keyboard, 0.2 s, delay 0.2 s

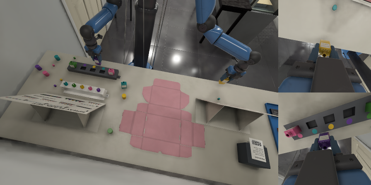R -257 728 612, 1 100 -1, -96 1 29, 37. L 660 739 484, 0 100 0, -99 0 15, 37. Base. Camera 827, 5 90 44, 100 -6 0

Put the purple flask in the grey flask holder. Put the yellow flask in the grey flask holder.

R> a38 f2 s11 q2 x9 L> x9
